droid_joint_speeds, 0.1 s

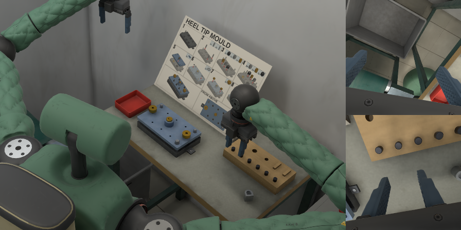R joints 104 58 -84 131 -73 98 -92, 553 -219 101, 0 0 -100, -25 -97 0, 44. L joints 93 57 -67 90 92 -116 34, 797 453 189, 0 0 -100, 0 -100 0, 110. Torso joints 453. Camera -594 -631 1283, 65 37 -66, 54 -84 6

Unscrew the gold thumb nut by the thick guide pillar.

[-0.02, -0.41, -0.01, -0.02, -0.01, -0.11, 0.37, 0.60, -0.01, 0.01, 0.00, 0.01, 0.00, 0.01, 0.00, 0.00, 0.011]
